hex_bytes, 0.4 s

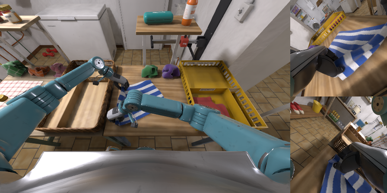R -148 528 179, 0 100 0, -100 0 -1, 3, tips 16 41 123, 21 58 125, 5 60 125. L -151 528 398, 0 100 0, -100 0 0, 4, tips 15 -38 124, 20 -57 125, 4 -57 125. Base. Head 0 57. Camera 580, 0 84 54, 100 0 0

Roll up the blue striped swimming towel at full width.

800800800800800800FFF8008008008008008008008008007FF8368DD78E7FF800FFA800800800800800800800800800800800800800800
